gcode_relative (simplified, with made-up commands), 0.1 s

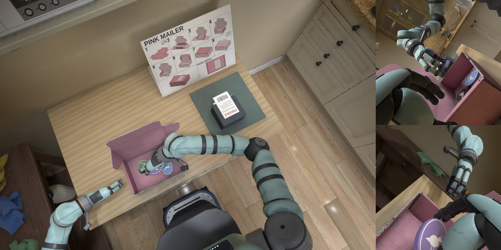R 391 35 991, -7 14 -99, 6 99 14, 66, tips 12 -1 105, 17 73 107, 3 83 105. L 400 203 986, 22 -43 -88, -4 89 -45, 37, tips 12 -15 104, 18 -64 105, 4 -65 105. Base. Camera 262 -54 1940, 24 -12 -96, -45 -89 0

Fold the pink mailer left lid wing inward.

T1 G91 G1 X2.9 Y-10.0 Z6.9 A1.8 B1.1 C-0.9 S51.5
T2 G91 G1 X-3.5 Y-1.8 Z0.4 A1.5 B-1.0 C0.0 S37.9
